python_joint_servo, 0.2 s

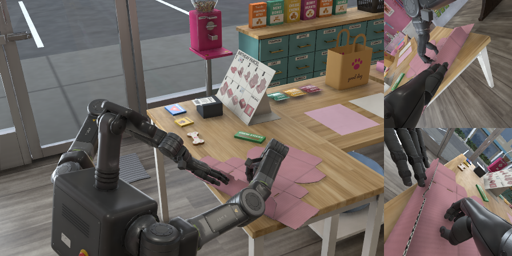R joints 92 3 -50 33 79 -76 -52, 706 -18 776, 0 1 -100, 29 96 1, 22, tips 19 29 123, 21 65 124, 4 67 124, -12 71 122, -28 73 110. L joints 124 40 -111 118 71 -54 56, 506 79 805, -4 3 -100, -86 51 5, 30, tips 56 -104 74, 27 -143 96, 3 -155 99, -17 -141 103, -40 -121 88. Torso joints 129. Base. Camera -402 -910 1738, 60 67 -45, 73 -69 -5
right.servo_j([1.611, 0.048, -0.866, 0.571, 1.374, -1.318, -0.914])
right.gripper.move(0.022)
right.move_thumb(0.019, 0.029, 0.123)
right.move_index(0.021, 0.065, 0.124)
right.move_middle(0.004, 0.067, 0.124)
right.move_ring(-0.012, 0.071, 0.122)
right.move_little(-0.028, 0.073, 0.110)
left.servo_j([2.166, 0.690, -1.930, 2.056, 1.241, -0.939, 0.979])
left.gripper.move(0.030)
left.move_thumb(0.056, -0.104, 0.074)
left.move_index(0.027, -0.143, 0.096)
left.move_middle(0.003, -0.155, 0.099)
left.move_ring(-0.017, -0.141, 0.103)
left.move_little(-0.040, -0.121, 0.088)
torso.move(0.129)
base.move(0.000, 0.000, 0.000)

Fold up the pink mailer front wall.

right.servo_j([1.600, 0.046, -0.870, 0.561, 1.368, -1.308, -0.926])
right.gripper.move(0.029)
right.move_thumb(0.015, 0.025, 0.124)
right.move_index(0.021, 0.068, 0.125)
right.move_middle(0.004, 0.068, 0.125)
right.move_ring(-0.012, 0.070, 0.122)
left.servo_j([2.127, 0.738, -1.934, 2.147, 1.052, -0.915, 1.103])
left.gripper.move(0.031)
left.move_middle(0.002, -0.156, 0.098)
left.move_ring(-0.017, -0.145, 0.097)
left.move_little(-0.040, -0.123, 0.085)
torso.move(0.128)
